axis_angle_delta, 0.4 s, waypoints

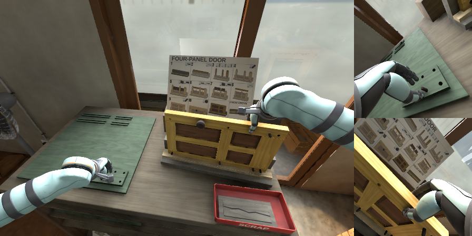R 557 -122 1095, -1 -1 -100, 100 -1 -1, 16, tips 13 23 104, 19 51 105, 6 52 105. L 364 377 908, 1 0 -100, -92 -38 -1, 23, tips 13 -21 105, 20 -57 106, 6 -57 105. Base. Head 14 36. Camera 106 22 1460, 75 20 -62, 25 -97 -1

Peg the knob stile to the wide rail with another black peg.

right position: 0.0 0.1 -0.1; rotation: 0.49 0.85 -0.20 0.1; gripper: 0.1; thumb: 0.3 2.3 -0.8; index: -0.1 -1.2 -0.4; middle: -0.1 -0.9 -0.4
left position: 0.2 -0.1 0.0; rotation: -0.61 -0.56 -0.56 0.1; gripper: 2.3; thumb: 0.0 0.0 0.0
base: 0.0 0.0 0.0
